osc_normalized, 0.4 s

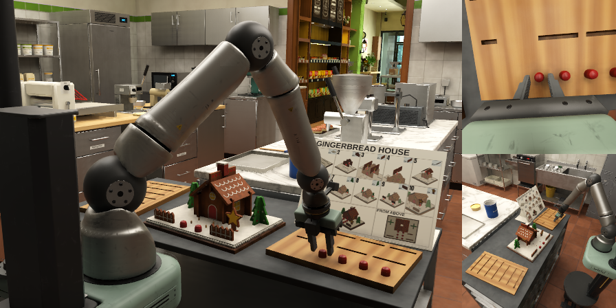R 524 -253 44, 34 -4 -94, -11 -99 0, 36. Base. Camera -562 -598 525, 85 49 -20, 50 -87 1

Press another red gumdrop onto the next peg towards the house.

[0.017, -0.005, -0.037, 0.002, 0.003, 0.004, 0.34, 0.000, 0.000, 0.000]
